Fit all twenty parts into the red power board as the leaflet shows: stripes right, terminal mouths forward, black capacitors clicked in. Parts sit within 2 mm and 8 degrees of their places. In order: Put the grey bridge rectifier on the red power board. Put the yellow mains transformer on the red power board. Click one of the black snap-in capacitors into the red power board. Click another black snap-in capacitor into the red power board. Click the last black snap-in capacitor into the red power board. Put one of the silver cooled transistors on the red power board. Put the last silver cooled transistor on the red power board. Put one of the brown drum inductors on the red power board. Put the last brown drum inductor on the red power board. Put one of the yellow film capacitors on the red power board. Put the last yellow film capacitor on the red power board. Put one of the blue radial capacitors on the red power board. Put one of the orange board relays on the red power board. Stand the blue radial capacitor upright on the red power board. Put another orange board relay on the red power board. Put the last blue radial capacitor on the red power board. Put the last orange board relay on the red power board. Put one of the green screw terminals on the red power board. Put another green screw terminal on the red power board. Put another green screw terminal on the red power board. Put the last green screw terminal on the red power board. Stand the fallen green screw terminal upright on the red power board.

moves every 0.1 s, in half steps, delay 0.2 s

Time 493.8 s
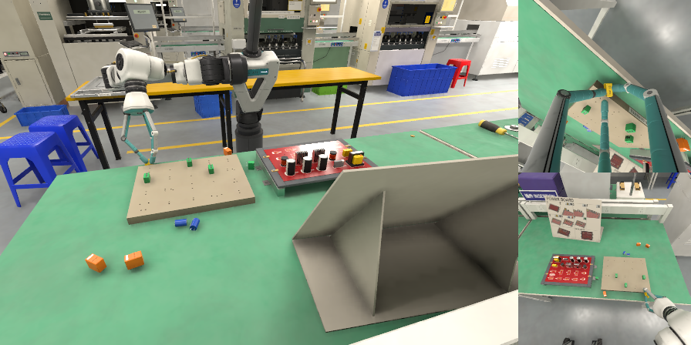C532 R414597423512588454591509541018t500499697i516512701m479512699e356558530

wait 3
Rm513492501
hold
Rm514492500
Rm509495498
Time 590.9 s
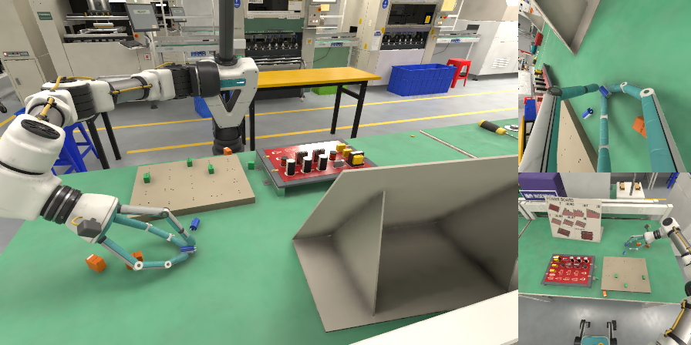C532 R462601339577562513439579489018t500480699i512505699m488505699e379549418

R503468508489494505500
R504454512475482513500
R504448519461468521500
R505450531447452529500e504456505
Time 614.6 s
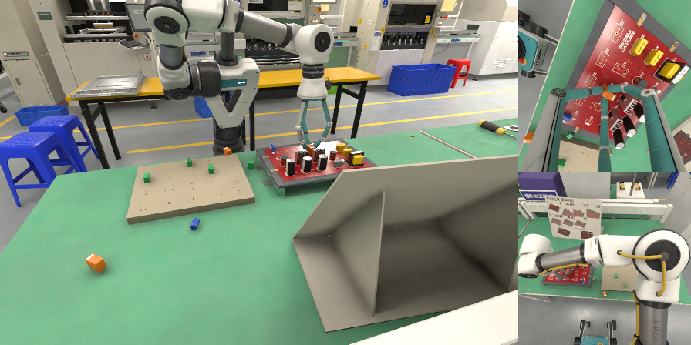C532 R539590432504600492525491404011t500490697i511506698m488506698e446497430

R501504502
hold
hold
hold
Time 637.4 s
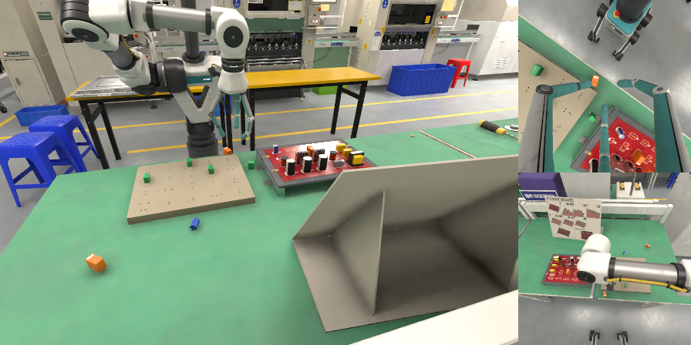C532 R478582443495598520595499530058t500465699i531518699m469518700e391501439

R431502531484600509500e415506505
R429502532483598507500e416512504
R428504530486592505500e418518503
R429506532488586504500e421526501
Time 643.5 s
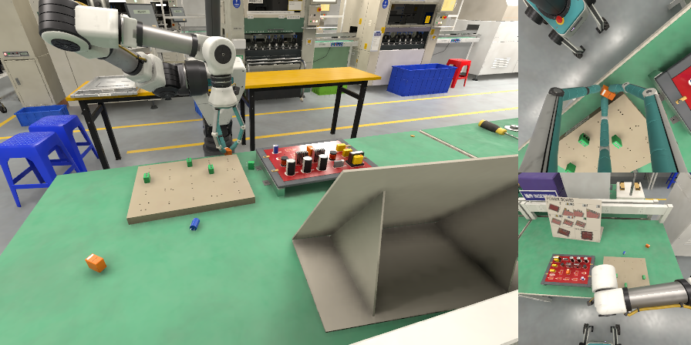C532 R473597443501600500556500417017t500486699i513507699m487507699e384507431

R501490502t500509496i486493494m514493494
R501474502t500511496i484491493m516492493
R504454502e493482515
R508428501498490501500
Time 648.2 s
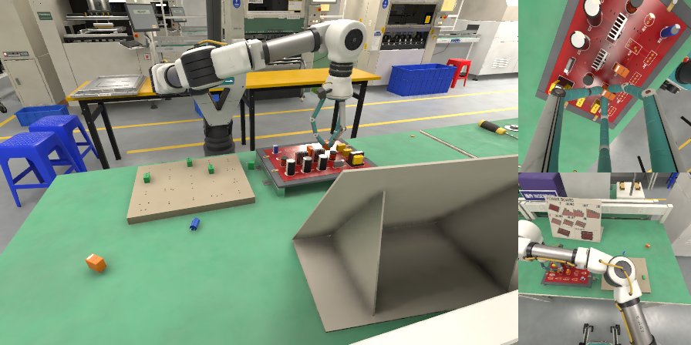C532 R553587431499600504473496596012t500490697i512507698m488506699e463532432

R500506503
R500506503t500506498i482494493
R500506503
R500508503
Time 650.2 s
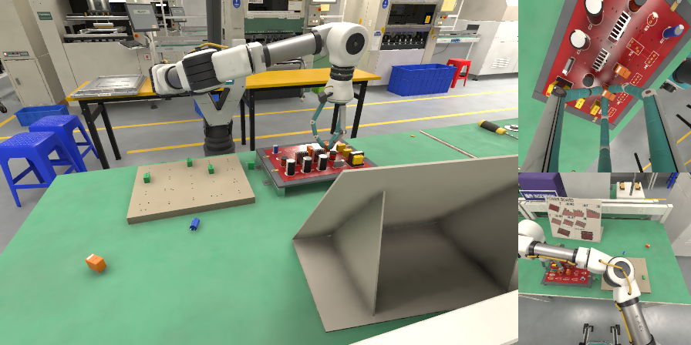C532 R553588431498600506472493596012t500490698i512507698m488507698e463534432

hold
R501508502i482494493
hold
R501498502i483495494
Rt500504499m518496494
hold
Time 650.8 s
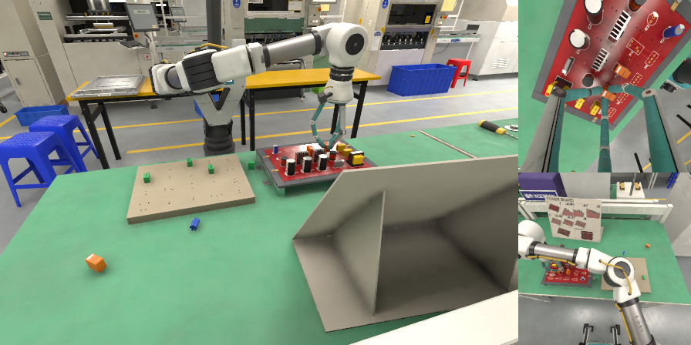C532 R553589431498600506472494596012t500491697i511507698m488507698e463534432

R500500503m519495494
R500500503i482494493
Rm519495493
hold
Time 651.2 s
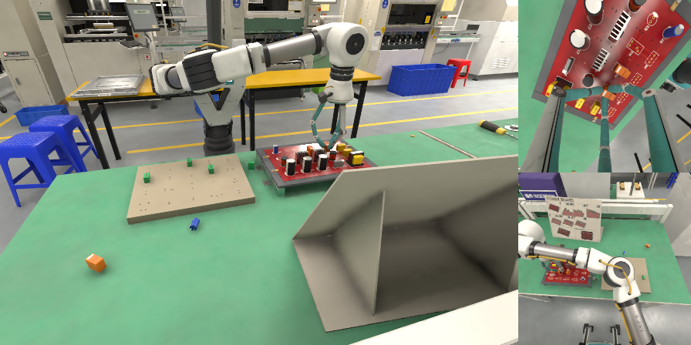C532 R553589431498600506472493596012t500490698i512508698m488507698e463534432

hold
R500498500498502501500
hold
hold
R500500500
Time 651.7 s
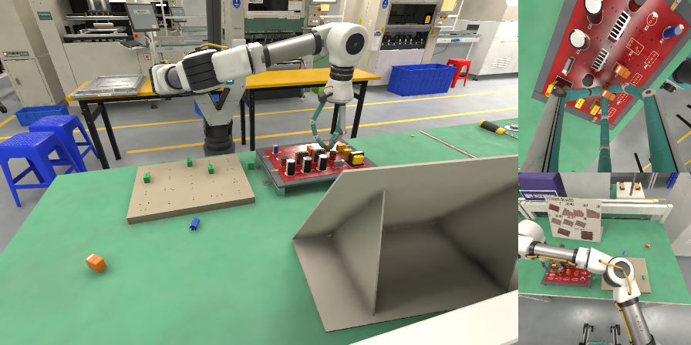C532 R553589431498600506472494596012t500490698i512507698m488507698e463534432

hold
hold
R500502503
hold
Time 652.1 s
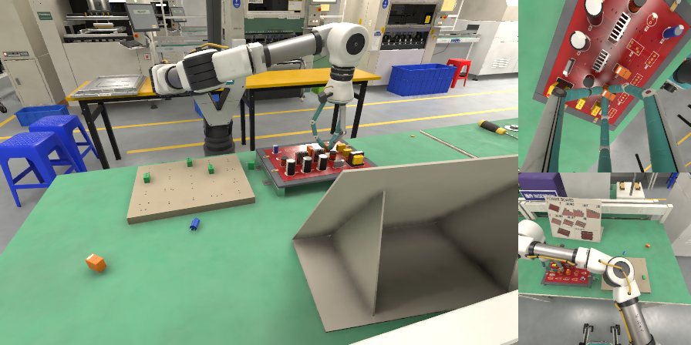C532 R553589430498600506473494596012t500490698i512507698m488507698e464534432

R500504503
R500504503
R500504503
R500504503
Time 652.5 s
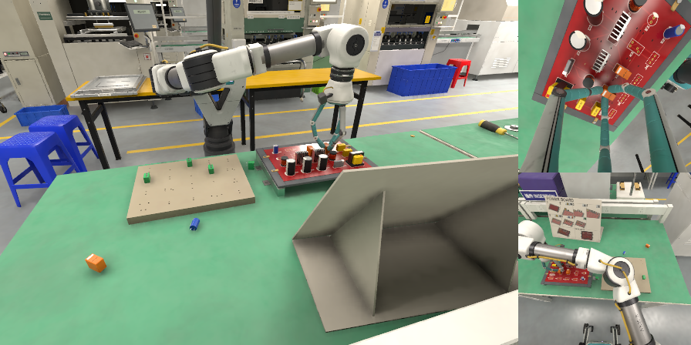C532 R553589430498600506473494596012t500490698i512507698m488507698e463534432

hold
R500502503i482495493
hold
Ri482495494
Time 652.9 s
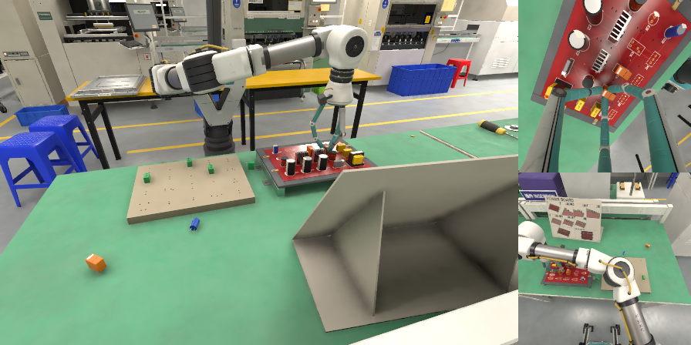C532 R553590431498600506473494596012t500490698i512507698m488507698e463535432

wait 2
Rt500495500i505503500m497502500
Rt500496499i504502499m496503500
Rm495503500
Rt500498500i503502500
Rt500498501i501500501m500499500
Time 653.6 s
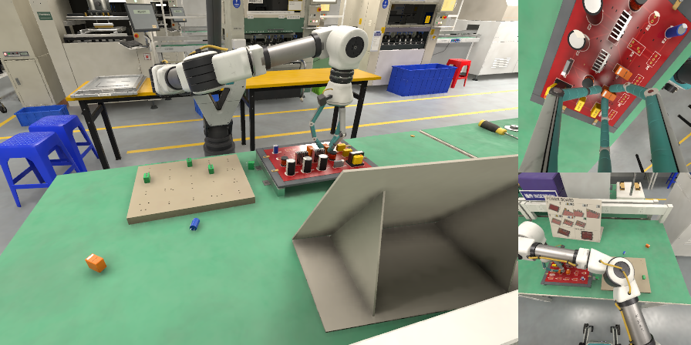C532 R553591431498600506473494596019t500487697i515509697m485509698e463535432

Rt500497502i500499502m501499501
R501498502
hold
Rt500498501
Rt500497502
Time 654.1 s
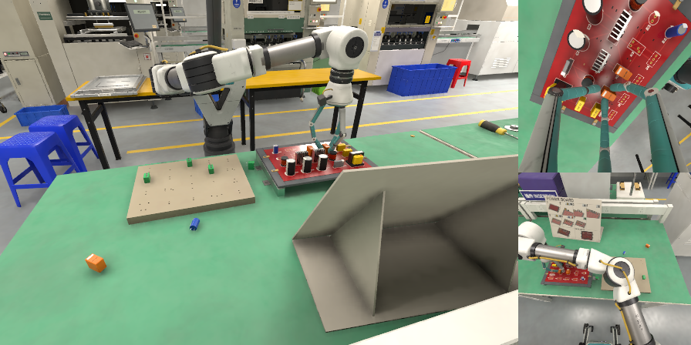C532 R553590431498600506473494596023t500484699i516509699m484509699e463535432

hold
Rt500497502
Rt500496501
Rt500496500
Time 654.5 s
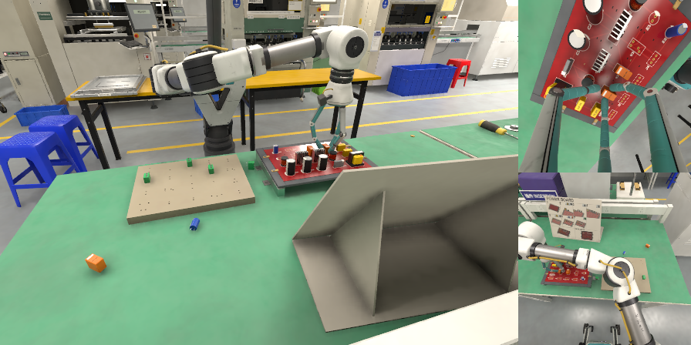C532 R553590431498600506473494596023t500483700i516509699m484509699e463535432

R498498501t500496499
R501482502t500497499
R500462500t500498499e501472512
R494432499500504500500t500501500e499444518
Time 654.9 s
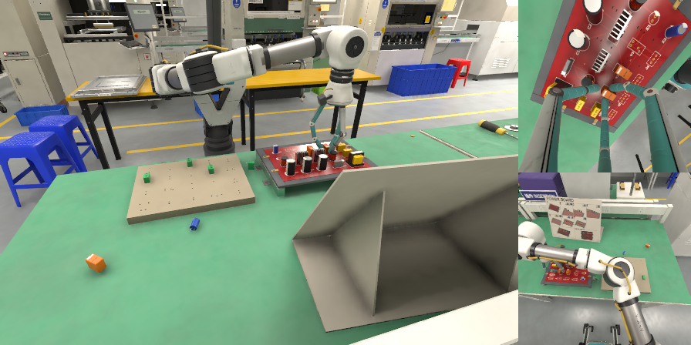C532 R553590431498600505473494596023t500482699i516509699m484509699e463535432

R485412496497512500500e491432519
R459422481493530500500t500502501e464442499
R430450465487552502500e432456478
R410476452484572502500e414468464
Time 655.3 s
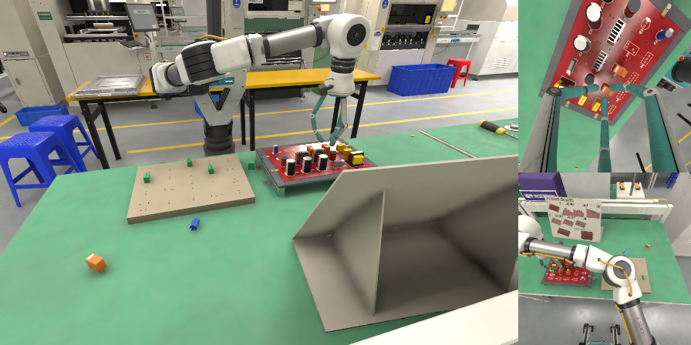C532 R552582430498600505475494597024t500481699i516509699m484509699e463527434

R405488451481582501500e408470466
R409492453479588498500e413470472
R412496458478592497500e416468480
R416498457475594493500
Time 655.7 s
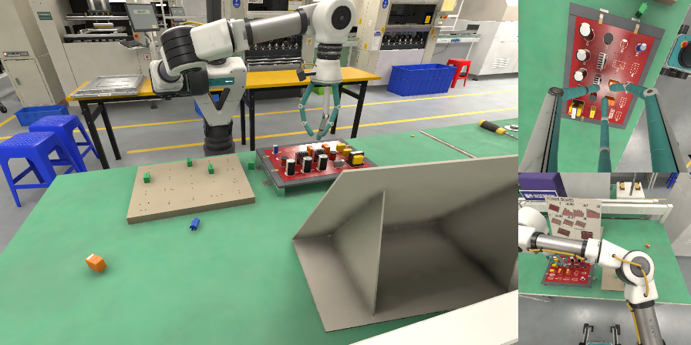C532 R540576422498600498509502600023t500482700i516509699m484509699e451520429

R418498459476596491500
R422498461476596488500
R424498461475598483500e430470496
R426498463474598482500
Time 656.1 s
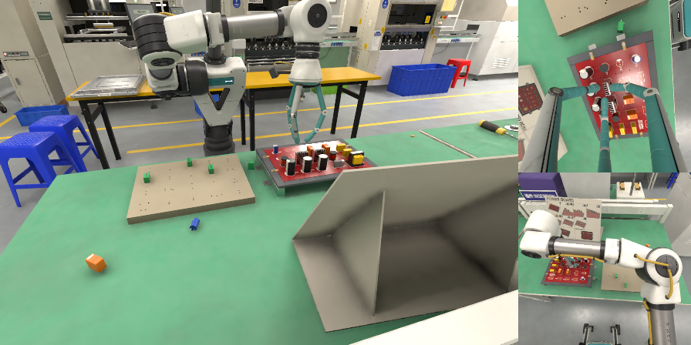C532 R526575414497599485557513581023t500482700i516509699m484509699e436515426

R427498464473598477500
R428500463474596474500
R428502463473596470500e432484502
R428500463472594468500e435482506
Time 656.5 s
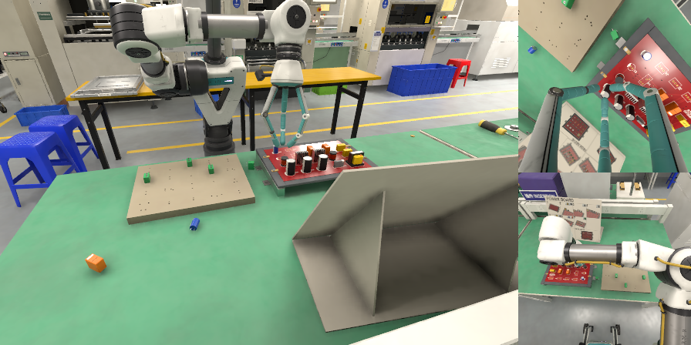C532 R514575406496596473592514538023t500482700i516509699m484509699e425510426

R428498466471594464500e433496500
R427498464472592461500
R426500463472590458500
R426502460471588457500
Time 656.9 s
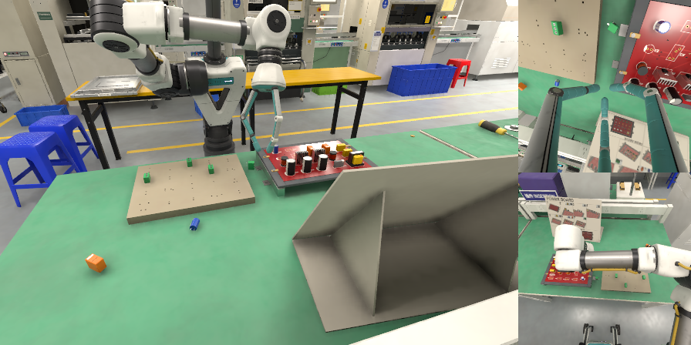C532 R502575399496592461599498485023t500482700i516509699m484509699e414507427

R424502461471586454500
R422506461472584451500
R420510459471582450500e427518502
R415516458472578448500
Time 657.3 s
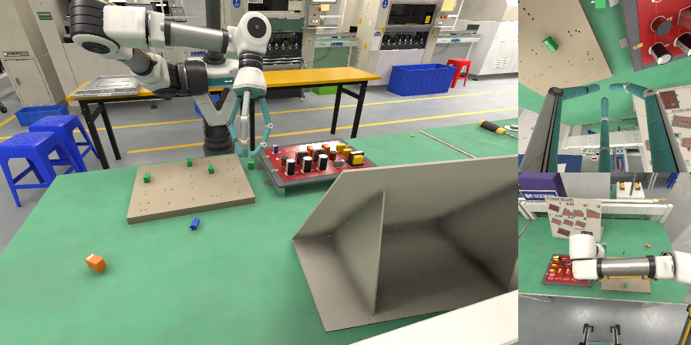C532 R490575391495586449576471443023t500482700i516509699m484509699e402508426

R415520458472574448500
R415534458473566450500
R423546459476560453500
R441556464480546463500
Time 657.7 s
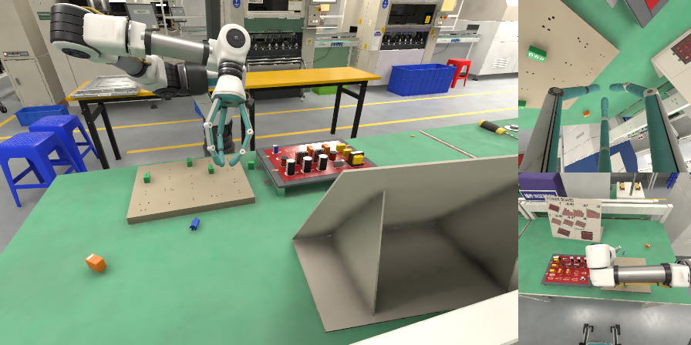C532 R476577383494579439534444424023t500483700i516509699m484509699e390511427

R465562469486534473500e471552487
R483556473491520484500
R494544475
R497526482
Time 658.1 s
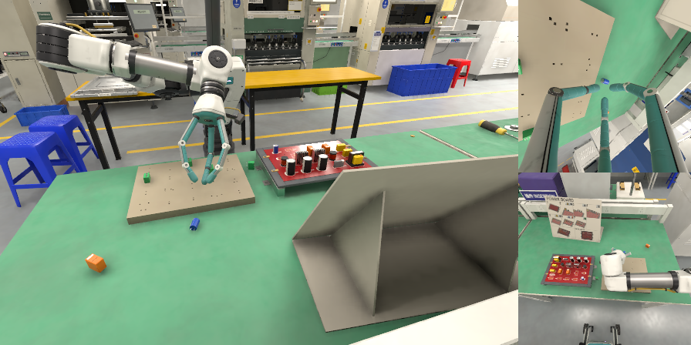C532 R466585376493574433498432426023t500483700i516509699m484509699e380520425

hold
hold
hold
hold
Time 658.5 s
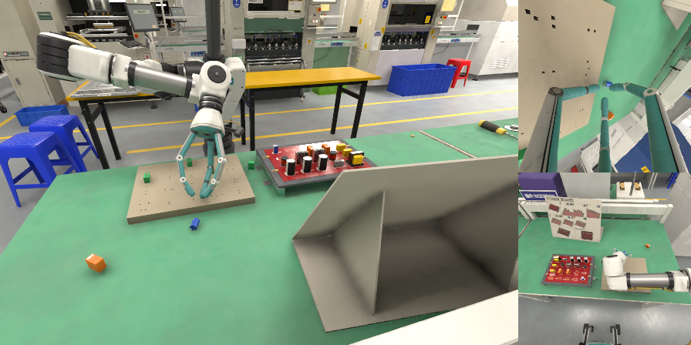C532 R465591372492573432492431428023t500483700i516509699m484509699e380524424

Rt500508498i502501500m498501500
Rt500510497
Rt500510497
Rt500510496
Rt500510496
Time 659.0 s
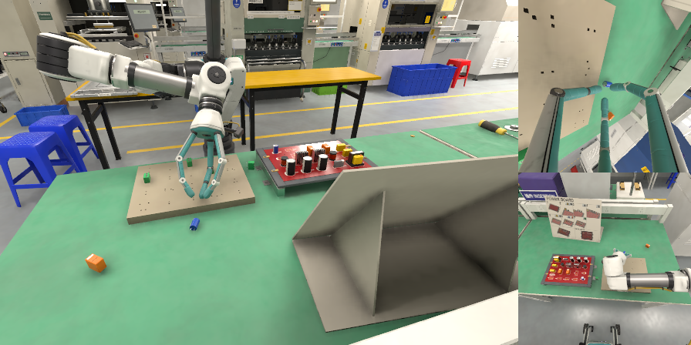C532 R465592372493572431492431428020t500489698i517510699m483510699e380524423

Rt500509496
Rt500509496
Rt500509495
Rt500509495
